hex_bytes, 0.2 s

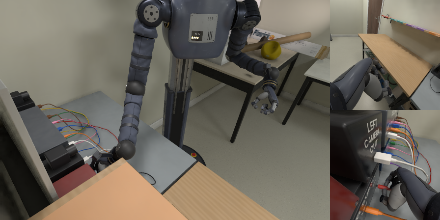R -250 736 500, -30 87 -38, -67 9 74, 1, tips 17 34 106, 19 56 108, 7 43 67, -10 41 59, -22 40 54. L 457 518 732, -68 64 -35, -45 0 89, 11, tips 18 -29 107, 17 -65 108, 6 -43 74, -10 -40 66, -21 -39 59. Base. Camera 786, 4 59 81, 100 -6 0

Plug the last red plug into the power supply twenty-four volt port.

8147F780F800800800FF9800800800800800800800800800800800800800800800800800800800800800E2F800800800800800800800800800800800800800800800800800800
